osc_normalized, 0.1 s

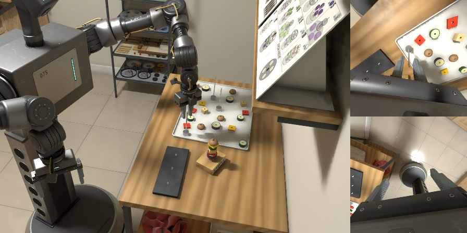R 402 -309 224, 0 0 -100, -57 -82 0, 110. L 521 310 123, 0 0 -100, 49 87 0, 24. Base. Camera 1005 -741 1053, -35 69 -63, 88 48 3

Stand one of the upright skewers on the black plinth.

[0.000, 0.000, 0.000, 0.000, 0.000, 0.000, -1.00, -0.001, 0.002, -0.063, 0.000, 0.000, 0.000, 0.56, 0.000, 0.000, 0.000]
